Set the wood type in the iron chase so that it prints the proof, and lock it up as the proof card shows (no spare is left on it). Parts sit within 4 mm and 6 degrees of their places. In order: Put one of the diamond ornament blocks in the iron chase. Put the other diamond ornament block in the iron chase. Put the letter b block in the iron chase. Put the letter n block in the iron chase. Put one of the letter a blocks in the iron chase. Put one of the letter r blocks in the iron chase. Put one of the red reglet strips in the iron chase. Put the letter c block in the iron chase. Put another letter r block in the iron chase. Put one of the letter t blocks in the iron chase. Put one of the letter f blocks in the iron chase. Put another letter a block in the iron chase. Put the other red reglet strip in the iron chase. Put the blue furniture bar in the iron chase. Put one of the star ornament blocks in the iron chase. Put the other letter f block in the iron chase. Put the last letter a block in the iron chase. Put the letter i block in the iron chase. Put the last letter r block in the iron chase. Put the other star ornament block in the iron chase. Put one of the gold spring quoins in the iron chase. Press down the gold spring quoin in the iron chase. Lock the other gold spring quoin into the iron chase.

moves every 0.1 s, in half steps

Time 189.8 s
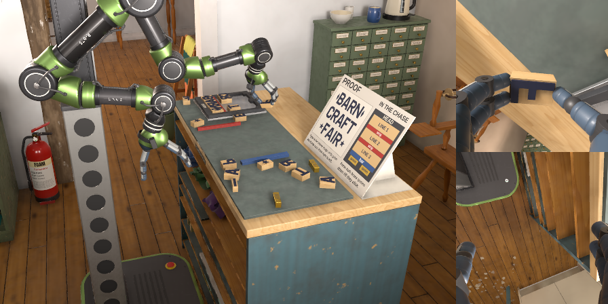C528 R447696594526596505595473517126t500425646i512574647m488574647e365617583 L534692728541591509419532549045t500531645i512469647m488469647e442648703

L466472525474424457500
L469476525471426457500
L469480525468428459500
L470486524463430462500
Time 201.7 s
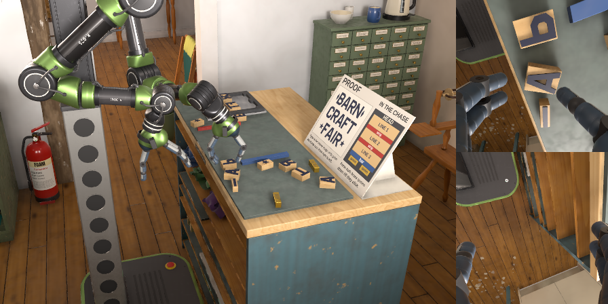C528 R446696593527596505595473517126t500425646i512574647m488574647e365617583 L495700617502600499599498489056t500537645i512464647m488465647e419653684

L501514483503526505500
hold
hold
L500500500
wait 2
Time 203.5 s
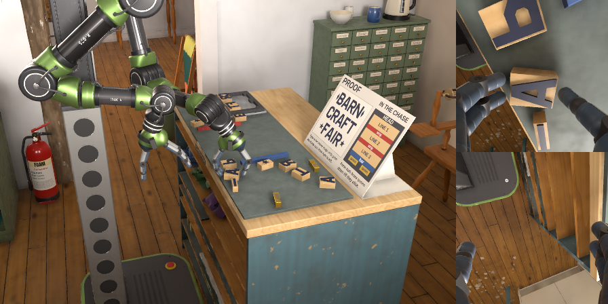C528 R446696593527596505595473517126t500425646i512574647m488574647e365617583 L499711616500600500599500485059t500538645i512462647m488463647e423652681

hold
Lt500496500i500504500m500504500
Lt500495500i500505500m500505500
Lt500495500i500505500m500505500
Lt500495500i500505500m500505500
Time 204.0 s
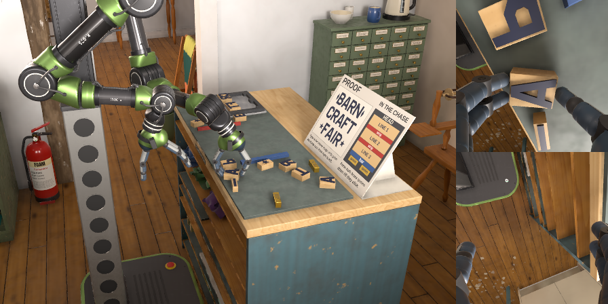C528 R446696593527596505595473517126t500425646i512574647m488574647e365617583 L499711616500600500599500485051t500534645i512466647m488467647e423652681

Lt500495500i500505500m500505500
Lt500501500i500505500m500501500
Lt500498500i500502500m500502500
Lt500493499i500504499m500505499
Lt500488497i500507498m500508498
Lt500488497i500508498m500508498
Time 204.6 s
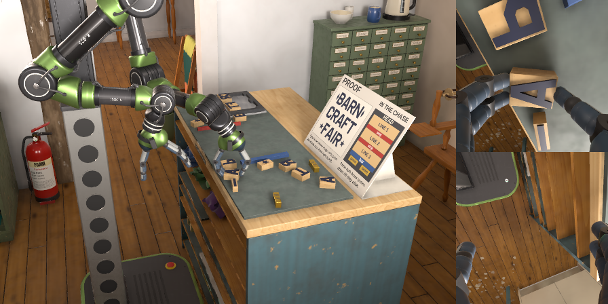C528 R446696593527596505595473517126t500425646i512574647m488574647e365617583 L499711616500600500599500485046t500532645i512469647m488469647e423652681

L498498501i500509498m500509498
L498490501m500510498
L498480501
L498464501
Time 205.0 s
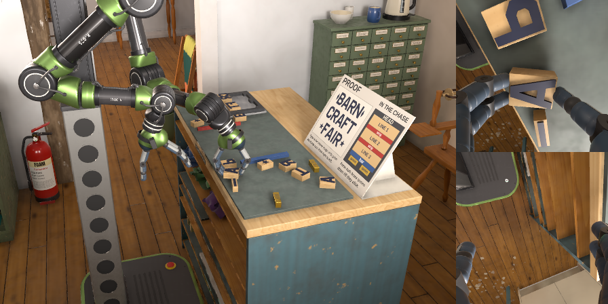C528 R446696593527596505595473517126t500425646i512574647m488574647e365617583 L499709616500600500599500485045t500531645i512469647m488469647e422652682

L498452501
L499454506496494498500
L499464513495486496500
L498474526494470494500
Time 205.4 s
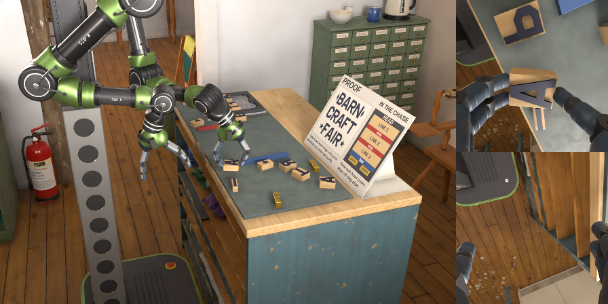C528 R446696593527596505595473517126t500425646i512574647m488574647e365617583 L499702617501600498599498490045t500531645i512469647m488469647e422652682

L496478538494454494500
L497478554491434494500
L497476569489418495500
L498476578487408494500
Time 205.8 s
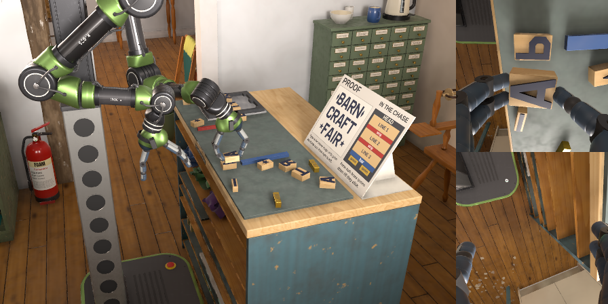C528 R446696593527596505595473517126t500425646i512574647m488574647e365617583 L498699626506600494596496529045t500531645i512469647m488469647e419653686

L500474579483404492500
L498474580481404493500
L497476579478404493500
L494476578476404492500
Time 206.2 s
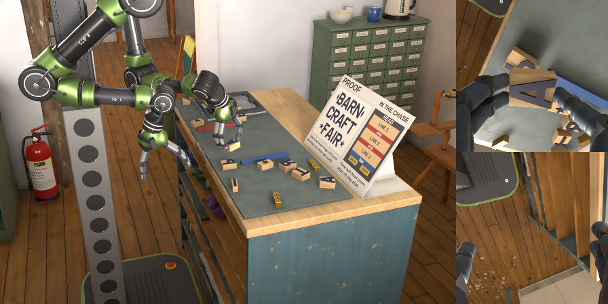C528 R446696593527596505595473517126t500425646i512574647m488574647e365617583 L498694639516598488565499576045t500531645i512469647m488469647e416654690

L494476578472406490500
L494478578469406489500
L494480578467408490500
L496484577463408488500
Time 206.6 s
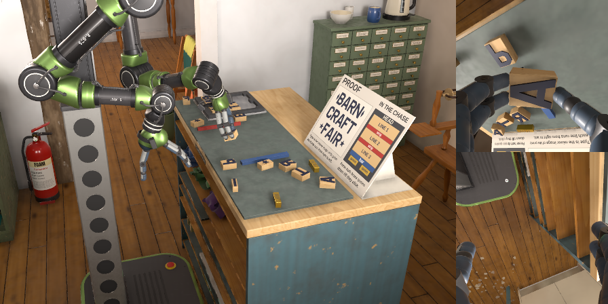C528 R446696593527596505595473517126t500425646i512574647m488574647e365617583 L497690652530594482516514598045t500531645i512469647m488469647e411654695

L496486574461410488500
L497488576458412487500
L497488576456414488500
L496488577455416489500
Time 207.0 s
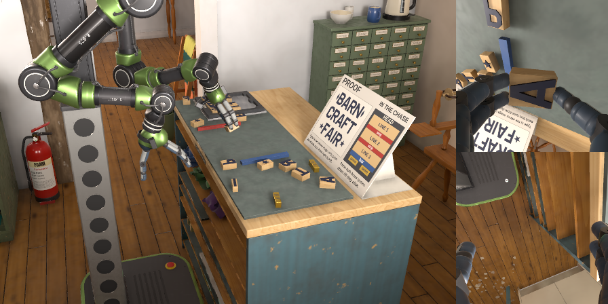C528 R446695593527596505595473517126t500425646i512574647m488574647e365617583 L498688665548585479468539587045t500531645i512469647m488469647e404654700

L494490578454416492500
L494490578452418493500
L496492577452420496500
L495494575451420499500
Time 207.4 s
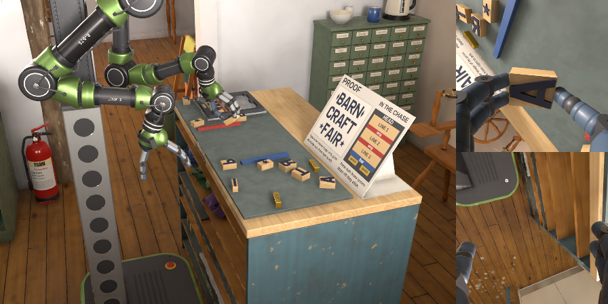C528 R446695593527596505595473517126t500425646i512574647m488574647e365617583 L497687678560578482437560548045t500531645i512469647m488469647e395654702

L496496574451422501500
L499496575453422505500
L502496575452422507500
L502496575452424507500
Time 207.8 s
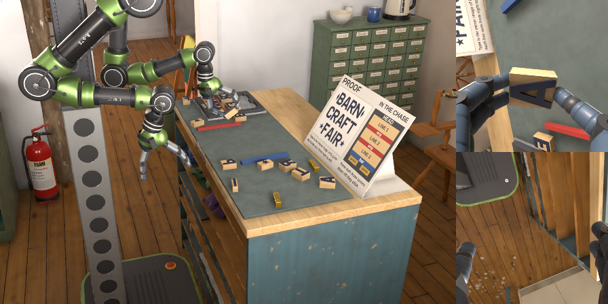C528 R446695593527596505595473517126t500425646i512574647m488574647e365617583 L497686691565575489424565497045t500531645i512469647m488469647e391653699

L501498578452424507500
L500498579452422510500
L498498578452422510500
L497500576452422515500
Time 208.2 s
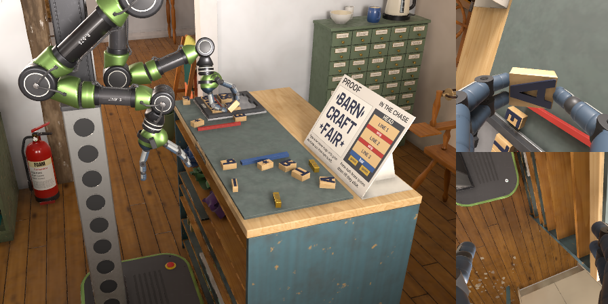C528 R446695593527596505595473517126t500425646i512574647m488574647e365617583 L497686705563577497434552446045t500531645i512469647m488469647e392653694

L497504576452422517500
L499506575452420522500
L499508575453418524500
L501506574454416528500
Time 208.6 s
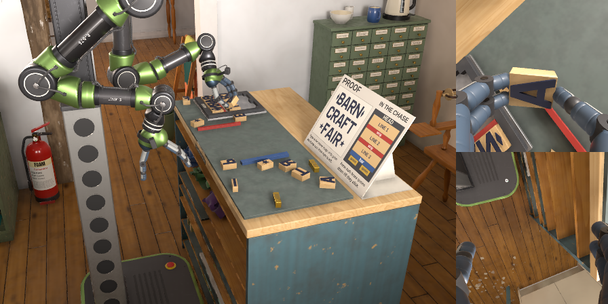C528 R446695593527596505595473517126t500425646i512574647m488574647e365617583 L496687718553585502465524410045t500531645i512469647m488469647e398654694

L501508574453414531500
L500508577454412532500
L501508578457410533500
L501510578460408531500
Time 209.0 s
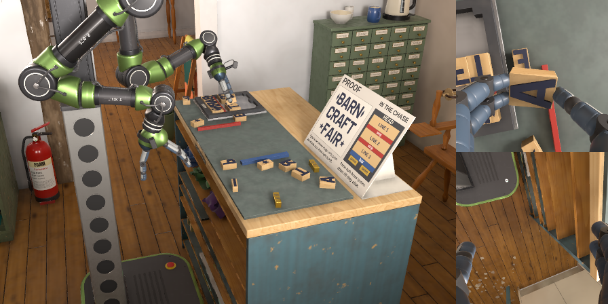C528 R446695594527596505595473517126t500425646i512574647m488574647e365617583 L496689731535594501514496401045t500531645i512469647m488469647e406655697

L500514577464408529500
L500516577465406528500
L500518577467406526500
L499518575470406524500
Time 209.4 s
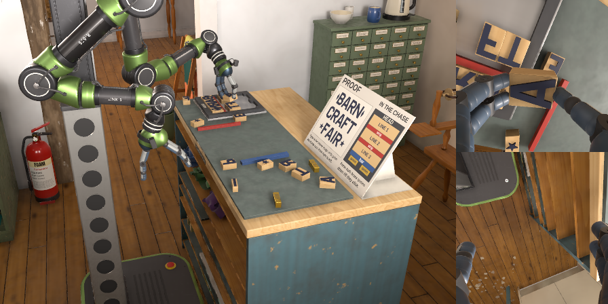C528 R446695594527596505595473517126t500425646i512574647m488574647e365617583 L496692744519598495565484426045t500531645i512469647m488469647e411654702

L497518576474404522500
L497518576478404522500
L497516576481404522500
L497514576483404521500
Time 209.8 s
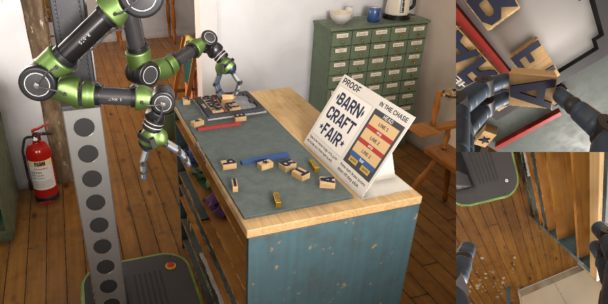C528 R446695594527596505595473517126t500425646i512574647m488574647e365617583 L495695757510599489596488475045t500531645i512469647m488469647e414654705

L498514573484406520500
L500514565488418518500
L500514555491432515500
L499514539495450511500
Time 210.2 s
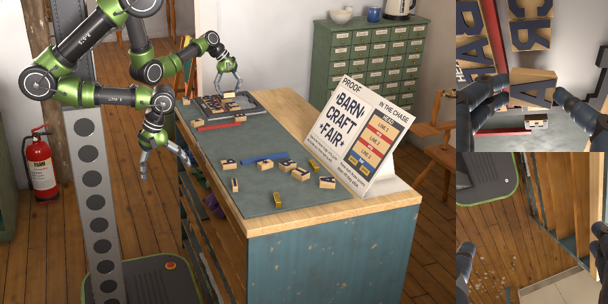C528 R446695594527596505595473517126t500425646i512574647m488574647e365617583 L495697767506599485598497518045t500531645i512469647m488469647e417653709

L499514524499466506500
hold
L499504503
hold
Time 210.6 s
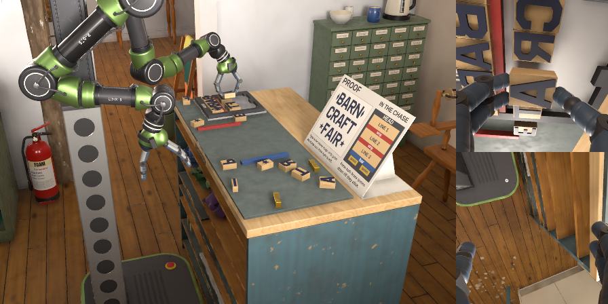C528 R446695594527596505595473517126t500425646i512574647m488574647e365617583 L495699771506599485595500533045t500531645i512469647m488469647e418653710

hold
hold
L500510500499500503500
L500520500501500504500
L500524500
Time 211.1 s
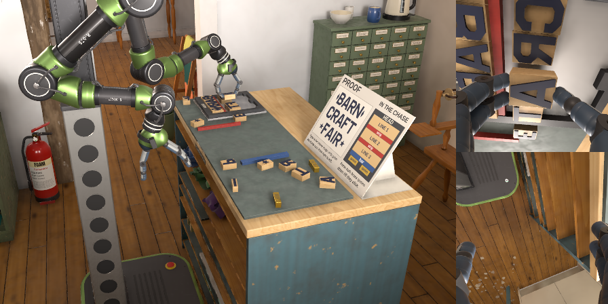C528 R446695594527596505595473517126t500425646i512574647m488574647e365617583 L495701771504599485595501533045t500531645i512469647m488469647e418653710

L497522499
L498516501
L498510501501500502500
L499508498512500504500
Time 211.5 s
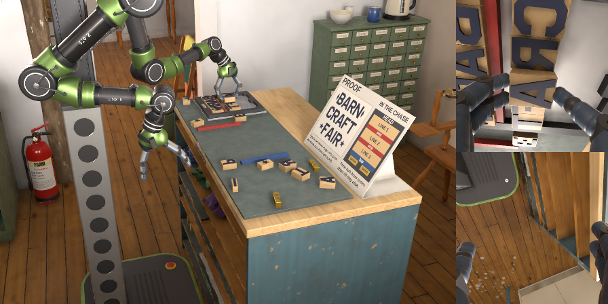C528 R446695594527596505595473517126t500425646i512574647m488574647e365617583 L495704771503599486595502533045t500531645i512469647m488469647e418653710

L501512494522500507500
L502518492524500508500
L502520492522500507500
L501520494
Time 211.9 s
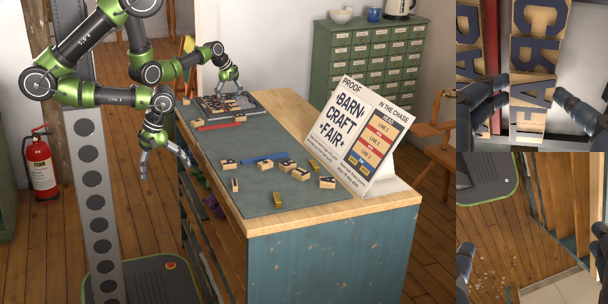C528 R446695593527596505595473517126t500425646i512574647m488574647e365617583 L495707770499600498594502533045t500531645i512469647m488469647e416654707

L499516496
L501510497503500501500
hold
hold
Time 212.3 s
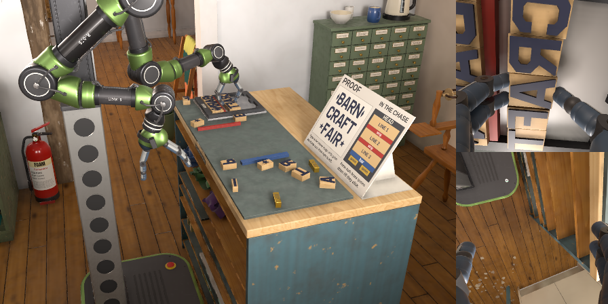C528 R446695594527596505595473517126t500425646i512574647m488574647e365617583 L495709770498600500594501533045t500531645i512469647m488469647e416654706

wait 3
L499502498
L501502497
hold
hold
Lt500495499i500505499m500505499
Lt500499500i500500501m500500501
Lt500501500i500498500m500498500
Lt500503500i500497500m500497500
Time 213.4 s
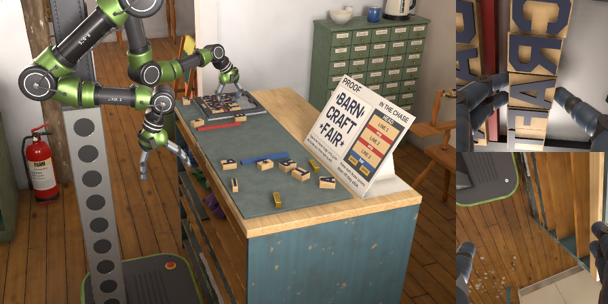C528 R446695594527596505595473517126t500425646i512574647m488574647e365617583 L496709770498600500594501533049t500533645i512467647m488467647e416654706

Lt500503500i500497500m500497500
hold
Li500497500
Lm500497500
L499494498
L499484498i500497500
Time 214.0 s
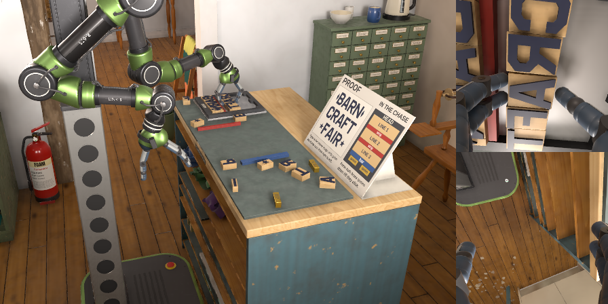C528 R446695594527596505595473517126t500425646i512574647m488574647e365617583 L496709770498600500594502533052t500535645i512466647m488466647e416654706

L499468498m500497500
L499454498t500501500i500499500m500499500
L498448494500504500500
L500448488500510500500i500501500m500501500
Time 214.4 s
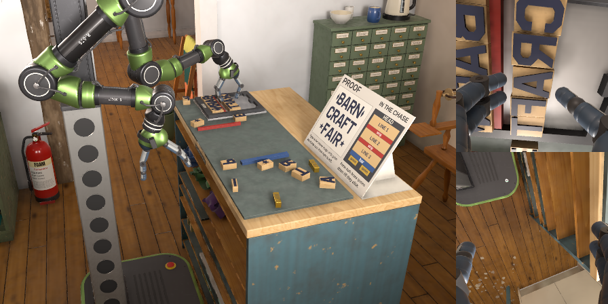C528 R446695594527596505595473517126t500425646i512574647m488574647e365617583 L496703769498600500595501532055t500536645i512464647m488464647e416654706

L497452473500522500500t500501501
L493456457500536500500
L486464435498556501500
L483476416498574501500
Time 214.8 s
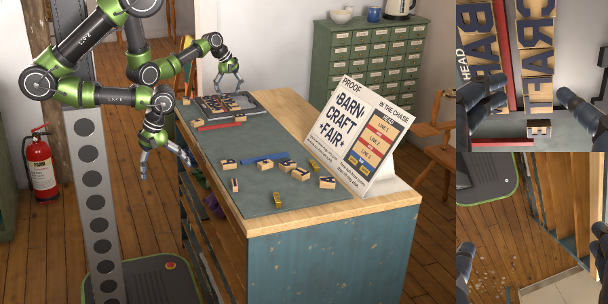C528 R446695594527596505595473517126t500425646i512574647m488574647e365617583 L495695763498600501599501514056t500537646i512464647m488464647e414654704

L477488400498588501500
L475494392497594499500
L475498389497596499500
L477502388497598499500
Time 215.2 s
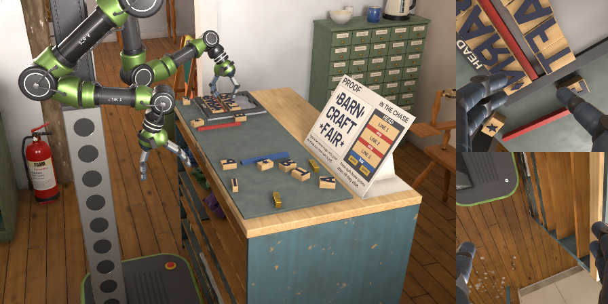C528 R446695593527596505595473517126t500425646i512574647m488574647e365617583 L491694746498600501593502462055t500537646i512464647m488464647e409655699

L479502387498598501500
L479502387498598501500
L481506395498590501500
L483516408497578502500
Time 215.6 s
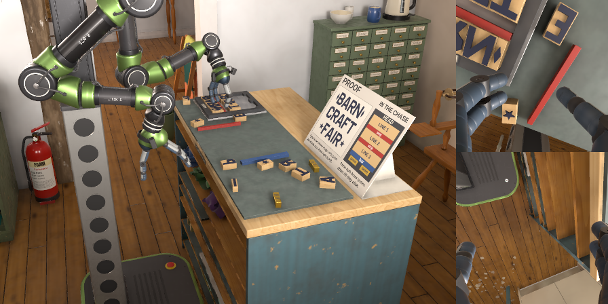C528 R446695593527596505595473517126t500425646i512574647m488574647e365617583 L487694727499600503558502418055t500537646i512464647m488464647e405655697

L486528428497560502500
L490536452496542501500
L493532471497526499500
L496520486
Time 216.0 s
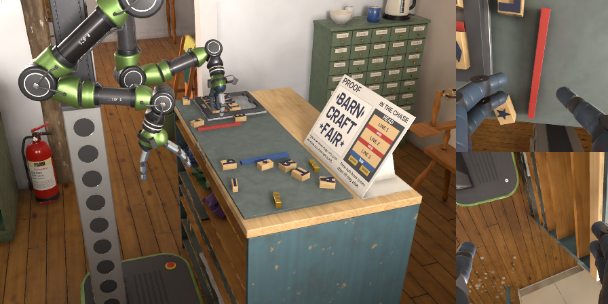C528 R446695593527596505595473517126t500425646i512574647m488574647e365617583 L485698718499600502533502406055t500537646i512464647m488464647e403654696

L498510494
hold
hold
hold
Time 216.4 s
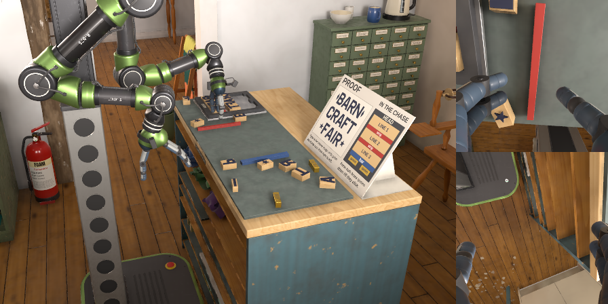C528 R446695593527596505595473517126t500425646i512574647m488574647e365617583 L485700717500600501530501404055t500537646i512464647m488464647e403654696

L503520498500498500500t500496500i500504500m500504500
L504542495500496500500t500488500i500512500m500512500
L501556494t500488500i500512500m500512500
L501558497t500487500i500512500m500513500
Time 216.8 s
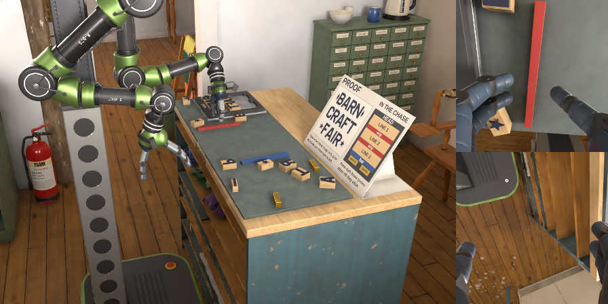C528 R446695593527596505595473517126t500425646i512574647m488574647e365617583 L485706716499600501531501405037t500527646i512473647m488473647e403654696

L499548498499500498500t500496499i500503499m500503499
L498538501t500493498i500506499m500506499
L498524501t500498500i500501500m500501500
L500514500t500495499i500504499m500504499
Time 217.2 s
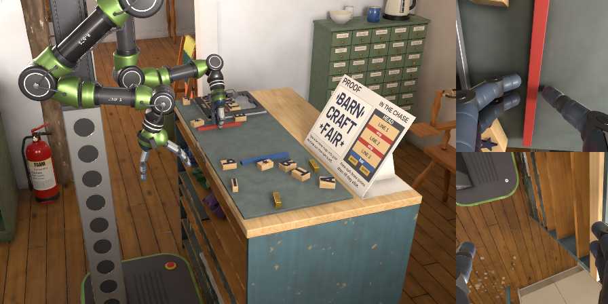C528 R446695593527596505595473517126t500425646i512574647m488574647e365617583 L485713716500600501531501405023t500519645i512480646m488480646e402654696

L500506500t500500501i500502501m500502501
Lt500498500i500502500m500502500
Lt500495498i500504499m500504499
Lt500492497i500506498m500506498
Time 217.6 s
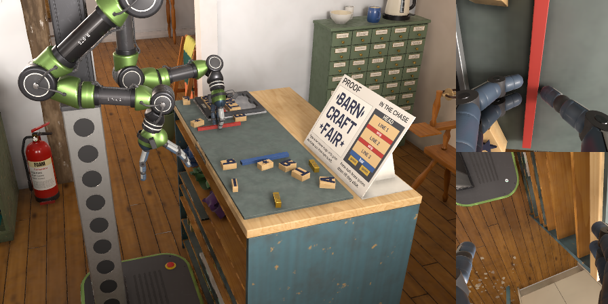C528 R446696593527596505595473517126t500425646i512574647m488574647e365617583 L485713716500600501531500405019t500517645i512482646m488482646e402654696

Lt500496499i500504499m500504499
Lt500505502i500497501m500498501
Li500499502m500499502
Lt500505502i500501502m500501502
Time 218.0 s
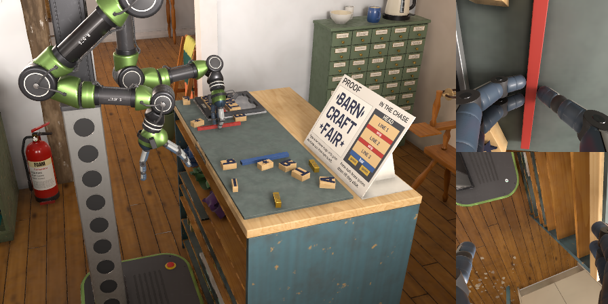C528 R446695593527596505595473517126t500425646i512574647m488574647e365617583 L485713716500600501531501405014t500515644i512484646m488485645e402654696

Li500503501m500502501
L500496500i500504501m500504501
L500486500i500505500m500505500
L500470500i500505500m500505500
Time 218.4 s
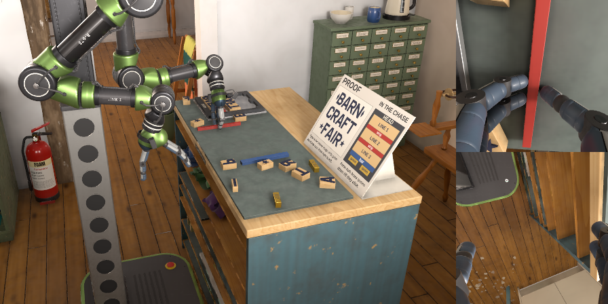C528 R446696594527596505595473517126t500425646i512574647m488574647e365618583 L485713716500600501531501405014t500518645i512488647m488488647e402654696

L500452500i500506499m500506499
L503440508500494500500i500505500m500505500
L505438516500486500500i500505500m500505500
L513442537501472502500t500496499i500502499m500502499
